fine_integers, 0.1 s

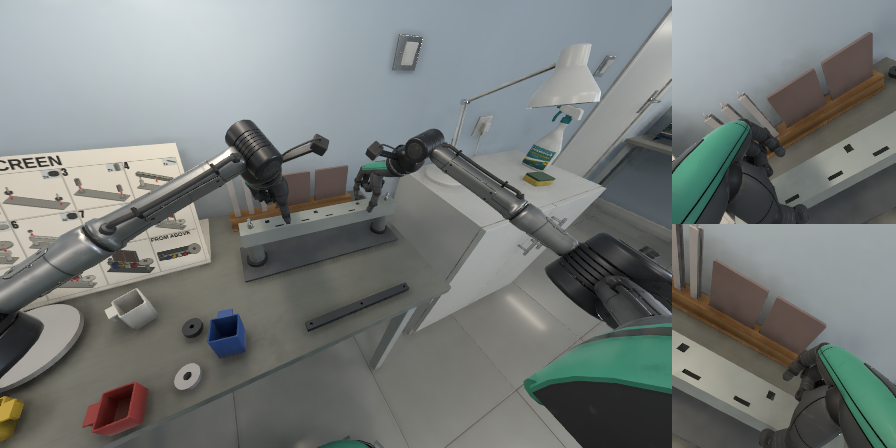R 613 -317 144, 0 17 -99, 100 4 0, 41, tips 15 8 124, 15 85 126, 6 44 74, -10 41 66, -21 39 60. L 603 -96 166, 1 -17 -98, -100 -2 0, 41, tips 15 -8 124, 15 -85 125, 6 -44 74, -10 -41 66, -21 -39 60. Base. Head -22 30. Camera 174 -34 493, 68 -32 -66, -37 -93 8
61349,-31721,14362,-20929,-21689,-1839,4148,1541,794,12437,1490,8527,12576,645,4356,7371,-966,4053,6591,-2150,3871,5959,60300,-9619,16617,21535,-21113,1896,4092,1521,-837,12440,1506,-8482,12549,635,-4376,7435,-983,-4051,6600,-2137,-3931,5950,0,0,0,-3833,5249

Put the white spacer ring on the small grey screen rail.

61366,-31722,16050,-20919,-21686,-1830,4143,1537,805,12439,1484,8537,12577,646,4391,7346,-968,4056,6595,-2132,3865,5960,59138,-8185,17798,21119,-21530,1759,4090,1511,-812,12443,1509,-8533,12549,636,-4378,7445,-984,-4053,6550,-2160,-3944,5949,0,0,0,-3831,5250
